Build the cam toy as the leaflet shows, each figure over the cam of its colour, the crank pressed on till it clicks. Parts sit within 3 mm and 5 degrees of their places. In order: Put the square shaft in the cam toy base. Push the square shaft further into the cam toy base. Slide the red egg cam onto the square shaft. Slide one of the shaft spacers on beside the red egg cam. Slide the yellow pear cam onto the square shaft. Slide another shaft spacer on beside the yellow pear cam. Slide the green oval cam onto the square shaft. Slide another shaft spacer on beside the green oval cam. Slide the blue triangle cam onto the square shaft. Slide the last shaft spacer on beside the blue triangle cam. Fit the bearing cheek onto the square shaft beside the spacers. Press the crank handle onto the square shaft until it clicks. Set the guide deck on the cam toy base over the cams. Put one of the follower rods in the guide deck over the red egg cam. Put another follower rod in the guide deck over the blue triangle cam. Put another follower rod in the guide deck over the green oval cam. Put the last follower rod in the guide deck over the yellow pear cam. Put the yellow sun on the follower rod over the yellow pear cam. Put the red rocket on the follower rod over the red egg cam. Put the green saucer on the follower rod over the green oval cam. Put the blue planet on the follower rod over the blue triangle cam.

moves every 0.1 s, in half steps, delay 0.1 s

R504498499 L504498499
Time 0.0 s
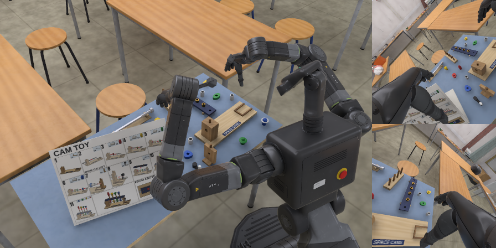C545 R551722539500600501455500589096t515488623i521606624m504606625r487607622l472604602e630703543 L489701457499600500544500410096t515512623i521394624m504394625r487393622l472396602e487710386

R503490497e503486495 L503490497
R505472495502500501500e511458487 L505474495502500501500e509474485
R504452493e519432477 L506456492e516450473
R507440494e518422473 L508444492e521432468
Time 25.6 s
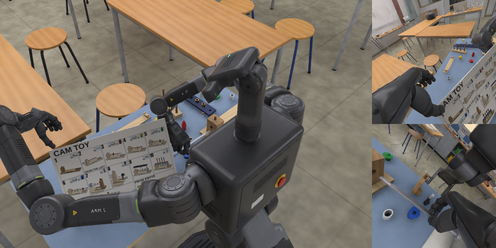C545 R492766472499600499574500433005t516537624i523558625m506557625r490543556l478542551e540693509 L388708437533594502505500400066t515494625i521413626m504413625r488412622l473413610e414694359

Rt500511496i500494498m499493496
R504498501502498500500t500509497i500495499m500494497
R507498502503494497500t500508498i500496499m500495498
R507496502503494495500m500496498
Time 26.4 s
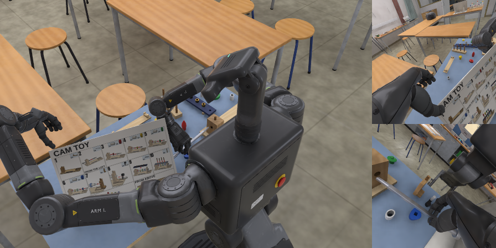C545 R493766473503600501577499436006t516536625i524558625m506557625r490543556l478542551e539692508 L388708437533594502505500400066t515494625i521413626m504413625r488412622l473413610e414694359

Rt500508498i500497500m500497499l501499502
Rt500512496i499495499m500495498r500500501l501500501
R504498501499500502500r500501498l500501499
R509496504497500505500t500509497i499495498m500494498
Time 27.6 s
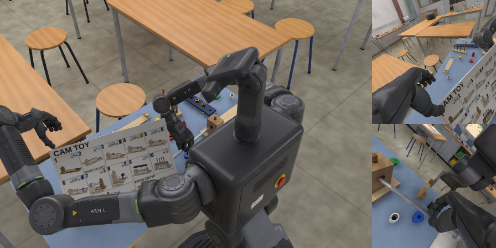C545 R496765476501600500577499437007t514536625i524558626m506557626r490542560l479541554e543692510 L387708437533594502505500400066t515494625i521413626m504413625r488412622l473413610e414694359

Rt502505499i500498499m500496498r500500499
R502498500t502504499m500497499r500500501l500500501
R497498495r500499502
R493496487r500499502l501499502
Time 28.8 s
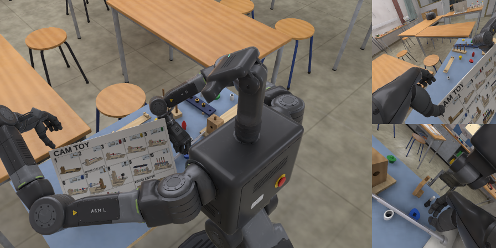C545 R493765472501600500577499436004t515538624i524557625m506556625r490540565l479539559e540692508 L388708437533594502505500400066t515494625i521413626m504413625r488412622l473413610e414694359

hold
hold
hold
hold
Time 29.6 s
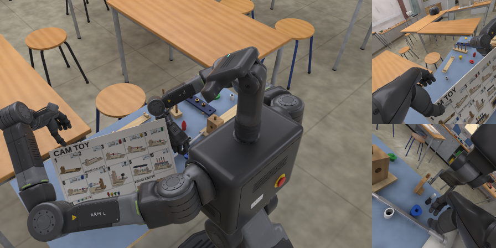C545 R490767474501600500577499436016t515531624i524562625m506562625r490540566l478539560e538693508 L399706438531595500514495401066t515494625i521413626m504413625r488412622l473413610e414695354

R482516511 L610482510487476505500
R484518510 L610482510485476506500
R492522508 L613484507485476506500
R497524505502502500500 L615486506487476505500
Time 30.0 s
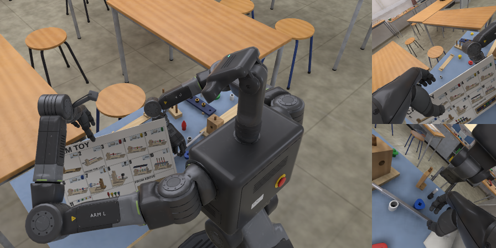C545 R486771476501600500575499434023t515528624i524566625m506566625r490540566l478539560e535695505 L422703440527596495531487406066t515494625i521413626m504413625r488412622l473413610e414693352

R500526502 L611492507487474505500
R502526500 L610500510486476503500
R502524500 L609510514486476503500e500472574
R502520500 L609518516485476506500e501450576
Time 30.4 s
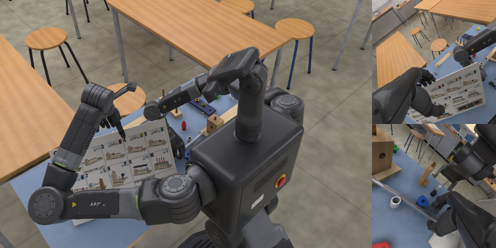C545 R486777476502600501575500434023t515528624i524566625m506566625r490540566l478539560e534699504 L445703441524597491548480415066t515494625i521413626m504413625r488412622l473413610e413690363

R502510500 L611524513485476506500e505432579
R502504500 L610530512487476505500e515424585
R502498500 L610530510487476505500e525420593
L610532510487476505500e540414601
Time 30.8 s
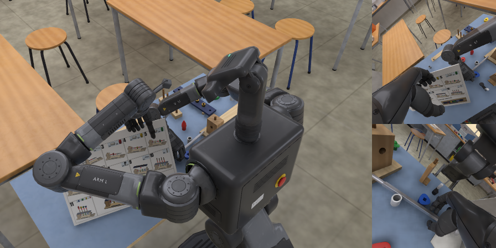C545 R486779476501600501575500434023t515528624i524566625m506566625r490540566l478539560e533700503 L467708444522596485563474427066t515494625i521413626m504413625r488412622l473413610e414678379

L608532510487476505500e554420608
L606530511487474505500e571428610
L606532511484474504500e584446611
L599530510487476505500e588448597
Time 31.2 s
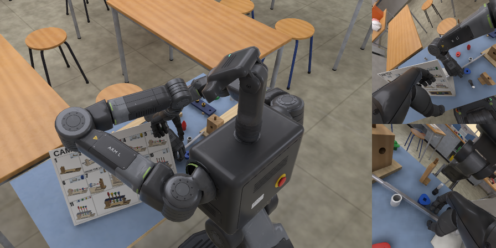C545 R486779476501600501575500434023t515528624i524566625m506566625r490540566l478539560e533700503 L489715446521595479576470442066t515494625i521413626m504413625r488412622l473413610e426661402

L564518507493486504500e560464557
hold
hold
hold
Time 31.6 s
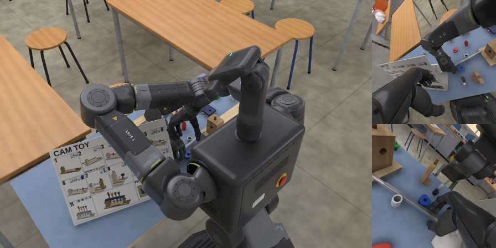C545 R487779477501600501575500434023t515528624i524566625m506566625r490540566l478539560e533700503 L501719447521595476581470450066t515494625i521413626m504413625r488412622l473413610e439653415

hold
hold
hold
L503498497
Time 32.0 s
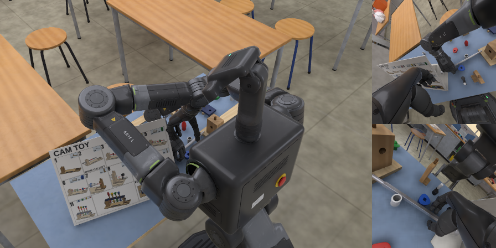C545 R486779476501600501575500434023t515528624i524566625m506566625r490540566l478539560e533700503 L500719447521595476581469450066t515494625i521413626m504413625r488412622l473413610e438654415

hold
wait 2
R501496498t500505500i500495500m500495500
R503492497
Ri500495500m500495500
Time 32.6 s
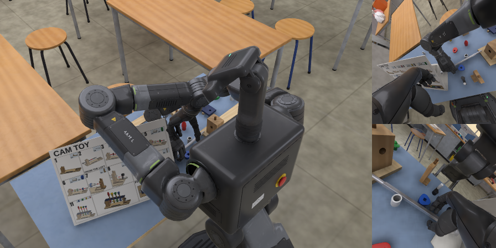C545 R486779476501600501575500434021t515529624i524565625m506565625r490540566l478539560e533700503 L500719447521595476581469450066t515494625i521413626m504413625r488412622l473413610e438654415

R501496498t500503500i500495500m500495500
Rt500503500i500496500m500496500
Rt500503500
Rt500501500
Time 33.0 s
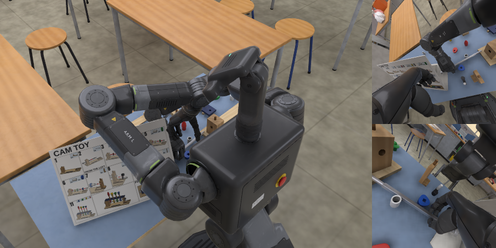C545 R487778476501600501575500434009t515534624i524558626m506558625r490540566l478539560e534700503 L500719447521595476581469450066t515494625i521413626m504413625r488412622l473413610e438654415

Rt500508497i499495498m500496498r500500499l501500499
R500490500t501515494i498491496m500493496r500500497l501500497
R500480498t502519492i498490496m500491495
R502468493499502502500t502518493r500500497l501500497
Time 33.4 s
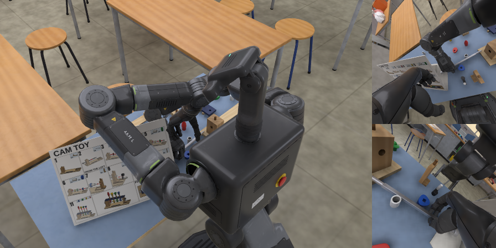C545 R487778476501600501575500434006t515536623i524556625m506557625r490540565l479539558e534699503 L500719447521595476581469450066t515494625i521413626m504413625r488412622l473413610e438654415

R505460488499506502500r500500497l500500498
R509458485498508500500l500500498
R512460481498506500500r500500497l500500498
R514466474l500501498
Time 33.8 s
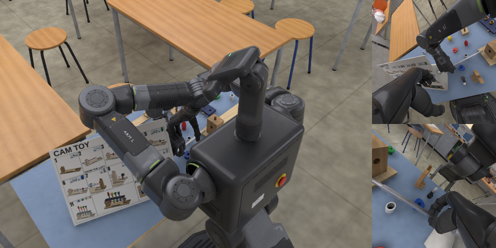C545 R487771474500600500573500431005t515536623i524556625m507556624r490540561l479539555e536696506 L500719447521595476581469450066t515494625i521413626m504413625r488412622l473413610e438654415

R516472473m499492497r500501497l500501498
R512482481
Rl500501498
Rr499501499
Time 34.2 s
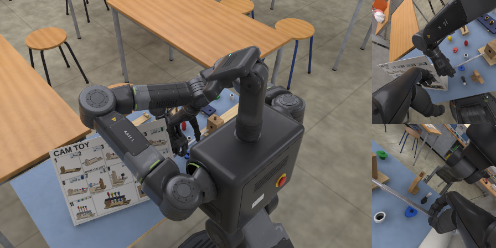C545 R490766470500600500572500430005t515536623i524556625m507557625r491541558l479540553e538693508 L500719447521595476581469450066t515494625i521413626m504413625r488412622l473413610e438654415

hold
R501498498
R504498501500502498500m499491496r500501499l500501499
R508500508500502492500
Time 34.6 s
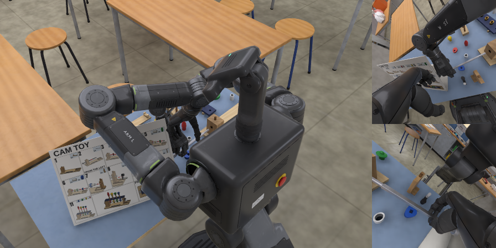C545 R490765470500600499572500430005t515536623i524556625m507556625r490541557l478541551e538693508 L500719447521595476581469450066t515494625i521413626m504413625r488412622l473413610e438654415

R509500510500502492500
R505498505
hold
hold
